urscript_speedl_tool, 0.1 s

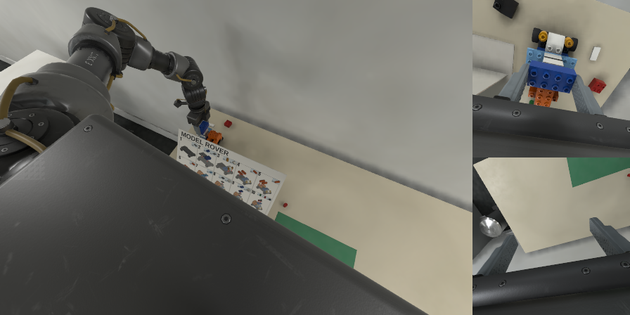R 568 281 -56, 0 100 0, -85 0 53, 110. L -157 709 541, -1 100 0, 42 0 91, 63. Base. Head 32 62. Camera 831, 0 88 47, 100 0 0

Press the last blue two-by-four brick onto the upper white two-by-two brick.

speedl(in_tool([0.000, 0.000, 0.000, 0.00, 0.00, 0.00]), a=5) # right
rq_move(0) # right
speedl(in_tool([0.003, -0.001, 0.021, 0.00, 0.00, 0.00]), a=5) # left
rq_move(143) # left
set_base([0.000, 0.000, 0.00])
set_head([0.00, 0.00])
